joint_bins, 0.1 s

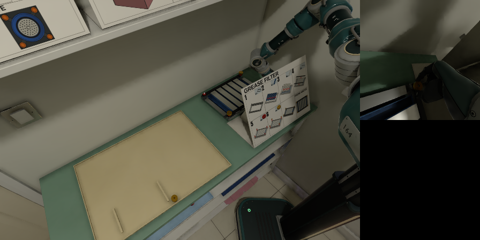R joints 62 103 -118 90 -88 71 -9, 66 -592 909, 0 1 -100, -99 10 0, 9, tips 9 30 125, 20 64 125, 7 45 70, -10 42 62, -21 41 56. Torso joints 845. Base. Camera 479 275 1649, 8 -65 -76, -100 -5 -7

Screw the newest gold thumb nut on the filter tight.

128 128 128 128 128 128 128 0 129 128 128 128 128 128 128 128 128 128 128 128 128 128 128 128 128 128 128
